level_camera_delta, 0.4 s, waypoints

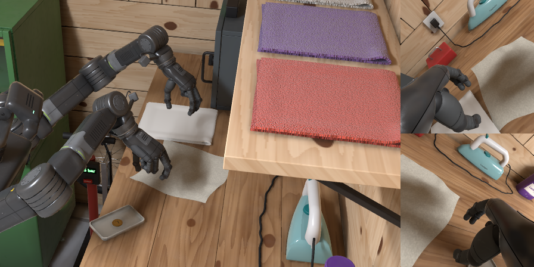R -85 1012 1337, 1 100 6, 94 1 -33, 59, tips 15 10 124, 23 83 125, 6 83 125, -10 40 66, -21 39 59. L -14 962 1596, -2 100 -5, -93 0 36, 57, tips 15 -12 124, 24 -83 126, 6 -85 125, -10 -40 66, -21 -39 59. Camera 1103, 3 55 83, 100 -5 0

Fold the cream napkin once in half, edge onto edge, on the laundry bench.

R546534538501504499501t500499500i501501500m500501500r500500500l500500500 L550585461499506500503t500502500i500499500m500500500r500500500l500500501
